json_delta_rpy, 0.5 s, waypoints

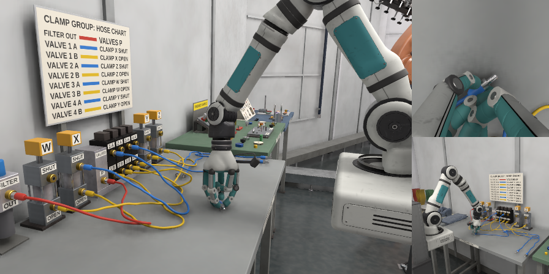R 462 29 18, -9 20 -98, 76 65 6, 13, tips 0 -13 147, -20 6 93, 7 12 148, -10 14 148, 12 3 124. Base. Camera 159 806 393, 40 -89 -22, -91 -41 1

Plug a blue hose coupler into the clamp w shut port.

{"arm": {"position": {"x": -0.6, "y": 0.4, "z": 7.3}, "rotation": {"roll": 0.0, "pitch": 0.1, "yaw": 0.0}, "thumb": {"thumb_x": 0.0, "thumb_y": -6.0, "thumb_z": 0.0}, "index": {"index_x": 0.0, "index_y": 0.5, "index_z": 0.7}, "middle": {"middle_x": 1.9, "middle_y": -6.9, "middle_z": -4.7}, "ring": {"ring_x": 0.9, "ring_y": -2.3, "ring_z": -0.9}, "little": {"little_x": 0.2, "little_y": 0.3, "little_z": -0.2}}, "base": {"forward": 0.0, "left": 0.1, "turn_left": 0.0}}
